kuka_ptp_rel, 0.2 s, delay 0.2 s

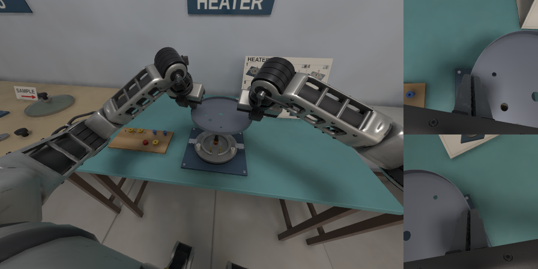R joints 75 18 -69 99 -137 98 72, 534 -36 978, 58 -2 -82, -5 -100 -1, 2. L joints 55 35 -41 109 -138 99 42, 539 184 978, 56 -3 -83, -6 -100 0, 2. Torso joints 379. Base. Head 17 44. Camera 118 24 1256, 69 21 -70, 29 -96 0

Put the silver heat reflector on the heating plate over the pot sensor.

R: PTP_REL {A1 0.12, A2 0.96, A3 0.34, A4 0.33, A5 0.84, A6 -1.61, A7 -2.54}
R: GRIP(0.0)
L: PTP_REL {A1 0.68, A2 0.59, A3 -1.61, A4 2.63, A5 0.22, A6 2.29, A7 4.58}
L: GRIP(0.0)
SET_base({forward 0.3, left 0.0, turn_left 0.00})
